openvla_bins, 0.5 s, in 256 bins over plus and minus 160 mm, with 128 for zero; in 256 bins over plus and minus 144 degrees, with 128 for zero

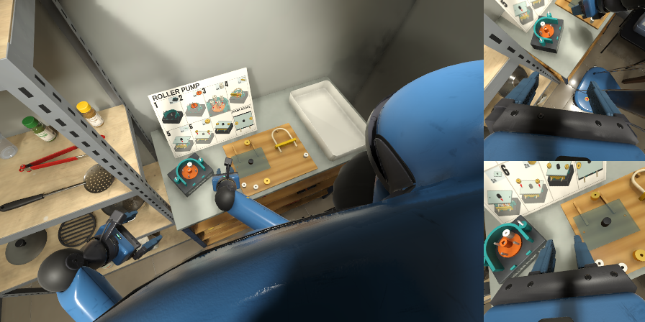R -66 44 893, -9 -32 94, 99 -11 6, 38. L -282 194 641, 27 -6 96, 75 64 -17, 94. Camera 912, 0 -47 -88

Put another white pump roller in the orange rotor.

208 154 123 127 128 127 111 128 128 128 128 128 128 255
